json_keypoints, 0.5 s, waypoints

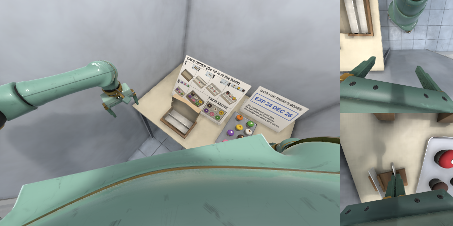R 85 -545 32, 5 -4 -100, 59 81 0, 1. L 412 140 246, -5 -2 -100, -42 91 0, 110. Base. Camera 85 -13 720, 47 -10 -87, -20 -98 0
{"right": {"points": [78.9, -539.7, 151.5, 79.1, -553.1, 31.8, 91.6, -536.1, 31.8]}, "left": {"points": [418.0, 142.4, 366.2, 384.9, 198.8, 246.5, 439.4, 81.1, 246.3]}, "base": [0.0, 0.0, 0.000]}

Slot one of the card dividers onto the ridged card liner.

{"right": {"points": [87.0, -528.5, 181.1, 87.6, -541.4, 61.4, 99.4, -525.3, 61.4]}, "left": {"points": [418.1, 142.4, 366.2, 384.9, 198.9, 246.5, 439.6, 80.9, 246.2]}, "base": [-0.1, 0.0, 0.000]}
